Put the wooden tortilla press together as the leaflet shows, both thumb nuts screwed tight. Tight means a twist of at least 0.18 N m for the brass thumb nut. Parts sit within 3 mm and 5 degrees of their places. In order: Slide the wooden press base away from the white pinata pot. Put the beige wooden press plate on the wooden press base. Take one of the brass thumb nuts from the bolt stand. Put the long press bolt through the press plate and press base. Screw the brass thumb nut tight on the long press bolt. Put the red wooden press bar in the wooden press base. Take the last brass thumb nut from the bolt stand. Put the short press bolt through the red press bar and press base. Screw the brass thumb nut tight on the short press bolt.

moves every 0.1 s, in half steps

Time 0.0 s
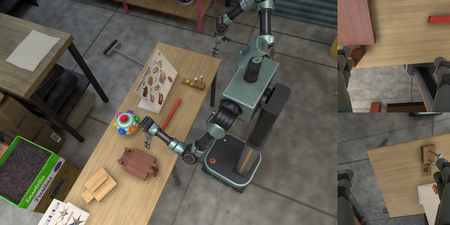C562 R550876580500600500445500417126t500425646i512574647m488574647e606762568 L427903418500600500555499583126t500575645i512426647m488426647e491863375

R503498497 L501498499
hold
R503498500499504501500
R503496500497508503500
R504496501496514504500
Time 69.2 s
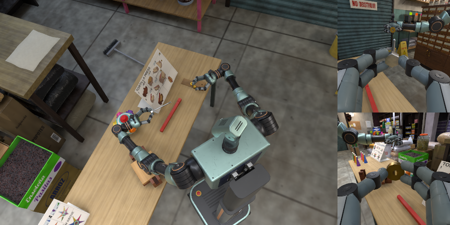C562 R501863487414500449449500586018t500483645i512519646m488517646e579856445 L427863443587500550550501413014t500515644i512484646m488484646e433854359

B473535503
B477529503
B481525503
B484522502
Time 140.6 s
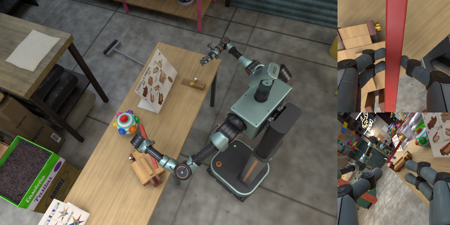C562 R520883553429500430453575547035t500473645i512526647m488525647e606879528 L418906406508597522593485532018t500517644i512482646m488482646e480857349

L455550414473472507500i500524489
L459546416475472506500
L465538427479476505500
L475528445483482503500
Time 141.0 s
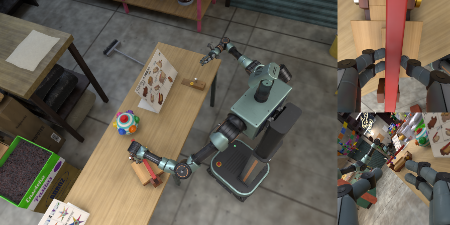C562 R520883553429500430453575547035t500473645i512526647m488525647e606879528 L408917388502600505585495552018t500517644i512482646m488482646e480859352

L490514470490490504500
hold
L504496499499500501500
hold
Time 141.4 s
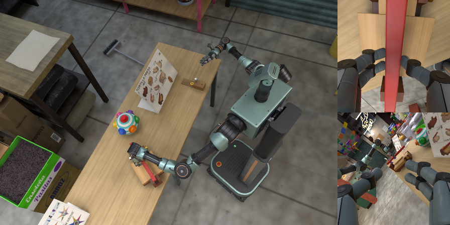C562 R520883553429500430453575547035t500473645i512526647m488525647e606879528 L406919384501600501583499556018t500517644i512482646m488482646e480860352

hold
hold
hold
L504494501
L507494501
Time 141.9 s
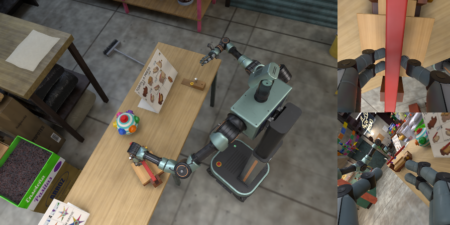C562 R520883553429500430453575547035t500473645i512526647m488525647e606879528 L406919384501600501583499556018t500517644i512482646m488482646e480860353

L506494500
hold
hold
hold
L504504501500500506500
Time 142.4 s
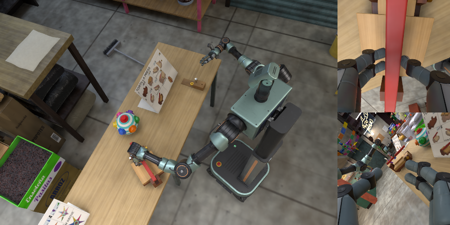C562 R520883553429500430453575547035t500473645i512526647m488525647e606879528 L406919384500600501583499556018t500517644i512482646m488482646e480860352

L507512504502500510500
L509516503
L506514500501500504500t500475488i500525489
hold
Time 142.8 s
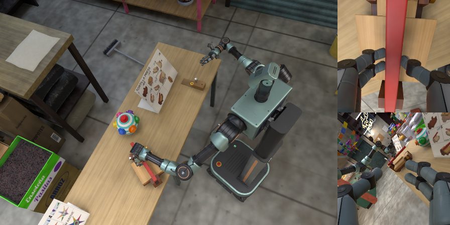C562 R520883553429500430453575547035t500473645i512526647m488525647e606879528 L407922385496600501583502556018t500517644i512482646m488482646e482860350

L503500500
hold
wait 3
L504500499
L504506499500498500500
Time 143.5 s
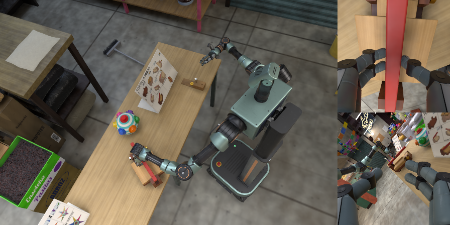C562 R520883553429500430453575547035t500473645i512526647m488525647e606879528 L407923385496600502583503556018t500517645i512483646m488482646e482860350

L504508499
L501506499
L503504500
L504504499
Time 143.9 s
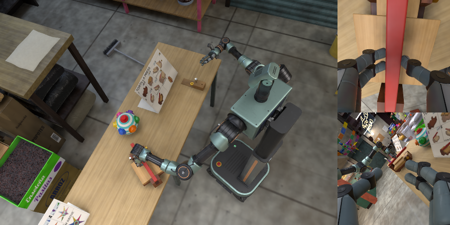C562 R520883553429500430453575547035t500473645i512526647m488525647e606879528 L407925384496600502582502556018t500517645i512483646m488482646e482862350

L504502499
hold
hold
hold
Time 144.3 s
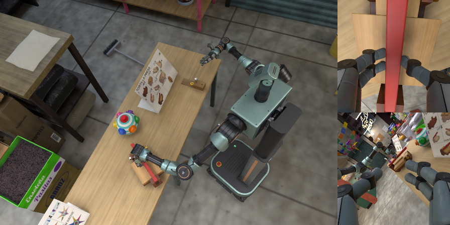C562 R520883553429500430453575547035t500473645i512526647m488525647e606879528 L407926384496600502583502556018t500517645i512483646m488482646e483862351

L503512500
L503526500500502500500
L504526501
L503516500500500500500
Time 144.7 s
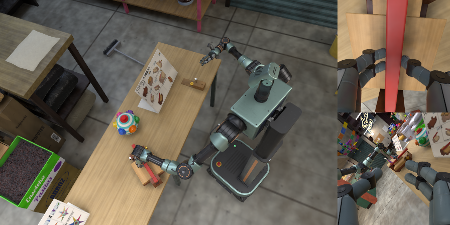C562 R520883553429500430453575547035t500473645i512526647m488525647e606879528 L407931384496600501583502556018t500517645i512483646m488482646e483865352

hold
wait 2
L503498500
hold
hold
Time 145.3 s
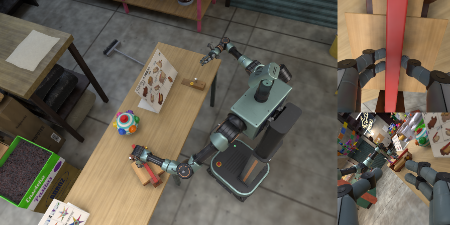C562 R520883553429500430453575547035t500473645i512526647m488525647e606879528 L407932384496600501583502556018t500517645i512483646m488482646e483865353

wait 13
L503494500
L501492501
L497492509
L490494519
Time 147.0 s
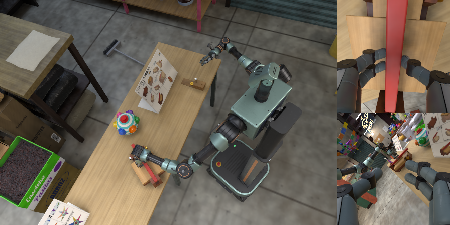C562 R520883553429500430453575547035t500473645i512526647m488525647e606879528 L406931386496600502583502556018t500517645i512483646m488482646e483865354

L488496524500500500500
L488496524
L493496516
L499498504
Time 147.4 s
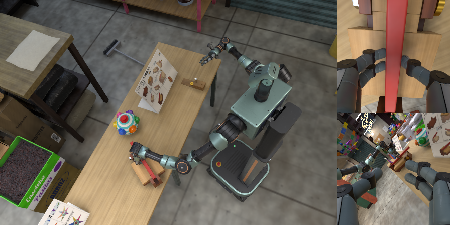C562 R520883553429500430453575547035t500473645i512526647m488525647e606879528 L403931390497600502583502556018t500517645i512483646m488482646e481868361

L501500499
L504502499
hold
hold
hold
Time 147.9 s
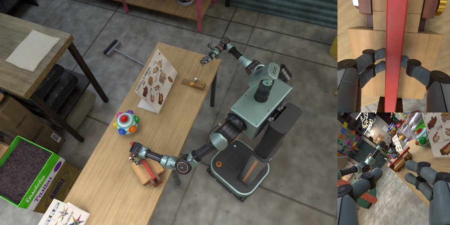C562 R520883553429500430453575547035t500473645i512526647m488525647e606879528 L403932390497600501583502556018t500517645i512483646m488482646e481868361

hold
Li500525488
hold
L501494501
L501492504
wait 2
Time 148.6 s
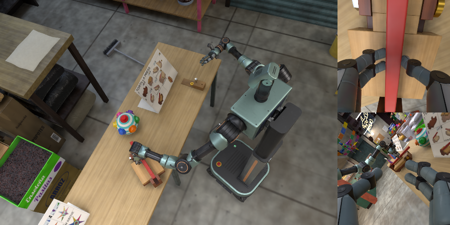C562 R520883553429500430453575547035t500473645i512526647m488525647e606879528 L403931390497600502583502556018t500517645i512483646m488482646e481868362

L503498500
L503500500
L503500500
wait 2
L503494500
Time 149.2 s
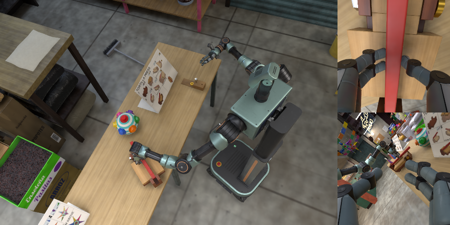C562 R520883553429500430453575547035t500473645i512526647m488525647e606879528 L403932390497600502583502556018t500517645i512483646m488482646e481868362

L503492497
L508492489
L517494480
L521496473
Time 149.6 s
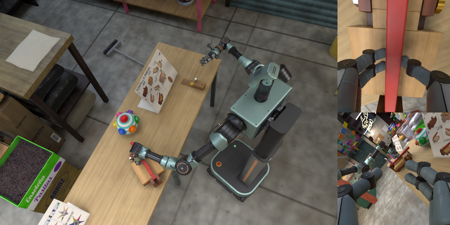C562 R520883553429500430453575547035t500473645i512526647m488525647e606879528 L404931388497600501583502556018t500517645i512483646m488482646e482867358

L521496473
L514496483
L506498494
L503500500
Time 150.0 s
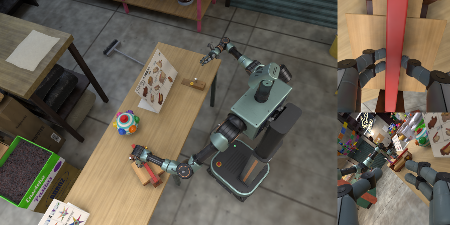C562 R520883553429500430453575547035t500473645i512526647m488525647e606879528 L407931385496600502583502556018t500517645i512483646m488482646e483865353

L503502500
hold
hold
hold
hold
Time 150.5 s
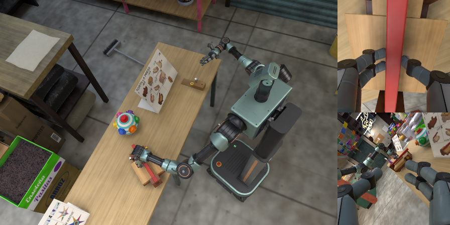C562 R520883553429500430453575547035t500473645i512526647m488525647e606879528 L407932385497600502583502556018t500517645i512483646m488482646e483865354

Lt500480491i500519491m500516494
Lt500493498i500507498m500506499
Lt500501500i500499500m500499500
Lt500502500i500498500m500498500
Lt500503500i500497500m500497500
Lt500504500i500496500m500496500
L503498500t500509500i500492500m500492500
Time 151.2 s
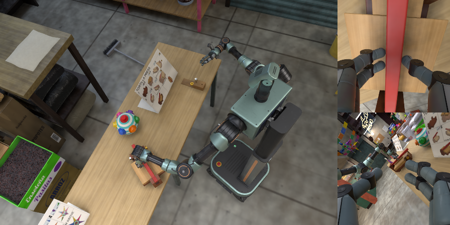C562 R520883553429500430453575547035t500473645i512526647m488525647e606879528 L407932385497600502583502556027t500522645i512478646m488478646e483865354

Lm500494500
hold
Lm500498500
Lt500504500i500495500m500495500
Lt500504500
